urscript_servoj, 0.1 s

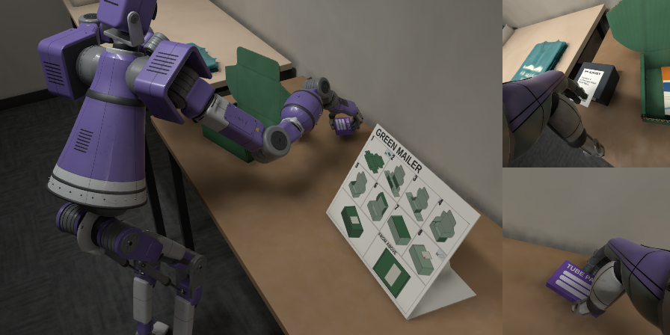R joints 54 38 -9 82 15 -71 59, 607 -436 832, 20 12 -97, 63 -78 3, 53, tips 15 12 124, 21 81 126, 3 79 125, -13 77 122. L joints 115 42 -94 139 58 -100 114, 391 100 937, -14 -4 -99, -94 -32 14, 84, tips 15 3 125, 21 -96 126, 4 -96 126, -12 -97 122. Torso joints 412. Base. Camera -931 -1088 1818, 68 46 -57, 52 -85 -7
servoj([0.9413, 0.6663, -0.1632, 1.4313, 0.2664, -1.2401, 1.0251]) # right
rq_move(115) # right
set_thumb([0.015, 0.012, 0.124]) # right
set_index([0.021, 0.081, 0.126]) # right
set_middle([0.003, 0.079, 0.125]) # right
set_ring([-0.013, 0.077, 0.122]) # right
servoj([2.0048, 0.7307, -1.6437, 2.4180, 1.0121, -1.7427, 1.9861]) # left
rq_move(33) # left
set_thumb([0.015, 0.003, 0.125]) # left
set_index([0.021, -0.096, 0.126]) # left
set_middle([0.004, -0.096, 0.126]) # left
set_ring([-0.012, -0.097, 0.122]) # left
set_torso([0.412])
set_base([0.000, 0.000, 0.0000])

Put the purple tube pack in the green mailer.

servoj([0.9023, 0.7186, -0.1338, 1.4894, 0.3307, -1.2649, 0.9802]) # right
rq_move(154) # right
set_thumb([0.016, 0.030, 0.122]) # right
set_index([0.020, 0.068, 0.124]) # right
set_middle([0.004, 0.075, 0.124]) # right
set_ring([-0.013, 0.074, 0.121]) # right
servoj([2.0053, 0.7288, -1.6434, 2.4201, 1.0127, -1.7453, 1.9892]) # left
set_ring([-0.012, -0.098, 0.122]) # left
set_base([0.000, 0.000, -0.0005])
